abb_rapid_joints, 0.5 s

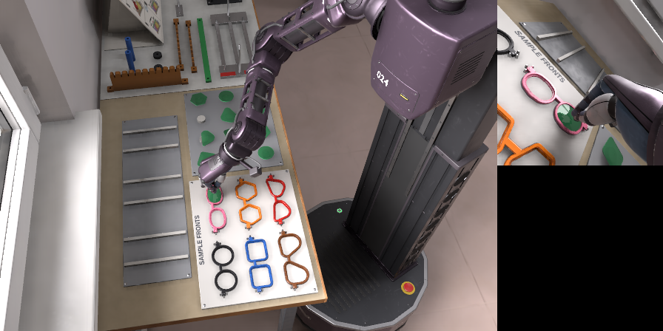R joints 17 42 -50 105 5 -69 72, 446 -195 32, 0 0 -100, 96 -28 0, 0, tips 8 38 104, 15 39 104, 5 37 58, -8 34 52, -18 33 47. Torso joints 784. Base. Camera 761 428 1119, -32 -48 -82, -83 55 1
MoveAbsJ [17.2,42.0,-50.3,104.6,4.8,-68.8,71.8], vmax, fine, tool0;
g_MoveTo 0.0;
Set_thumb [7.6,37.7,104.0];
Set_index [14.6,39.3,104.3];
Set_middle [5.5,36.8,58.2];
Set_ring [-8.1,34.4,51.7];
Set_little [-18.2,33.4,46.7];
Set_torso [784.5];
Set_base [0.0,0.0,0.0];

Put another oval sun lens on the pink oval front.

MoveAbsJ [10.9,49.3,-47.6,113.0,4.4,-69.8,75.9], vmax, fine, tool0;
g_MoveTo 28.1;
Set_thumb [12.5,11.1,104.3];
Set_index [13.1,67.5,104.7];
Set_middle [5.5,36.9,62.6];
Set_ring [-8.1,33.8,54.2];
Set_little [-17.8,33.6,48.2];
